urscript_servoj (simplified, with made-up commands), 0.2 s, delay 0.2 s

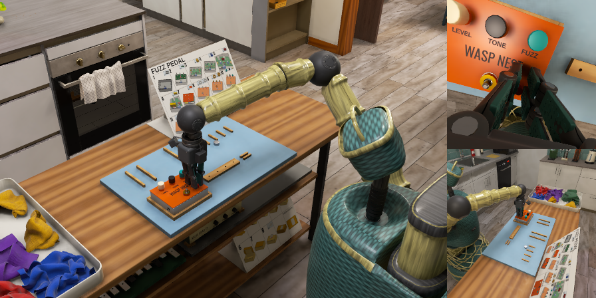R joints 133 8 74 96 -47 -80 76, 581 202 85, 0 0 -100, 3 -100 0, 12. Torso joints 280. Base. Camera -418 999 1080, 60 -56 -57, -68 -73 0
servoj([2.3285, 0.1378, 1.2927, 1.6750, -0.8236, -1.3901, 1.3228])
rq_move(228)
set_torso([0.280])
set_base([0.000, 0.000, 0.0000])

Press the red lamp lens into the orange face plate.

servoj([2.3177, 0.1386, 1.2947, 1.6830, -0.8364, -1.3852, 1.3310])
rq_move(255)
set_base([0.000, 0.000, -0.0003])
